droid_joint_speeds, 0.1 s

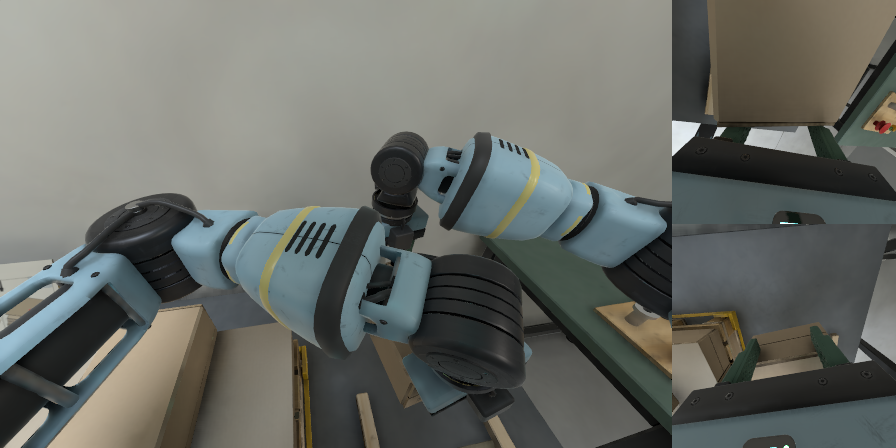R joints 119 21 -83 89 90 -98 48, 531 -76 271, 2 -1 -100, 35 -94 1, 71. L joints 118 -2 -86 110 77 -79 134, 335 -156 257, 13 -33 -94, 34 -87 35, 71. Torso joints 396. Base. Camera 205 3 613, 80 3 -60, 4 -100 0

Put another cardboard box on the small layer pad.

[0.00, 0.03, 0.00, 0.02, 0.00, 0.00, 0.00, 0.36, 0.00, -0.03, 0.00, -0.03, 0.00, 0.00, 0.00, 0.36, 0.000, -0.050, 0.167, -0.06]
